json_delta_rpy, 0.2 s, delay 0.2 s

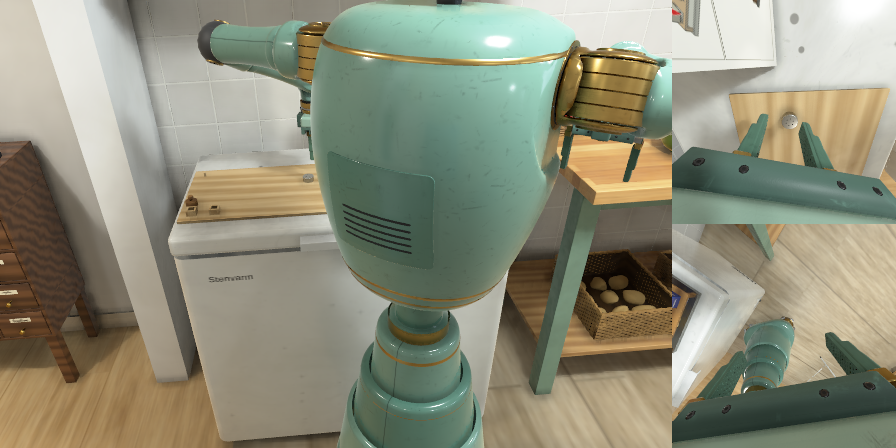R 354 -210 200, 0 0 -100, 0 -100 0, 110. L 319 499 92, 0 0 -100, -91 -41 0, 44. Base. Camera -722 -341 673, 68 51 -52, 58 -81 -4

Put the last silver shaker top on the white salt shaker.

{"left": {"position": {"x": -4.1, "y": 1.7, "z": -11.4}, "rotation": {"roll": -0.1, "pitch": -0.4, "yaw": 0.3}}}
